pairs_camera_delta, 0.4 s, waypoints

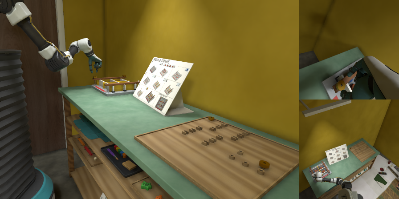R -418 -215 1488, -5 96 27, 44 -22 87, 22, tips 15 21 124, 15 72 126, 7 43 74, -10 40 66, -22 39 59. Base. Camera 1126, 5 -96 -27

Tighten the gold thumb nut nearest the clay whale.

position x=-1 y=+11 z=+2 rotation rx=-0.1 ry=+0.0 rz=+0.0 grip=-1 thumb thumb_x=+0 thumb_y=+0 thumb_z=+0 index index_x=+0 index_y=+0 index_z=+0 middle middle_x=+0 middle_y=+0 middle_z=+0 ring ring_x=+0 ring_y=+0 ring_z=+0 little little_x=+0 little_y=+0 little_z=+0 | base forward=+0 left=+0 turn_left=+0.0
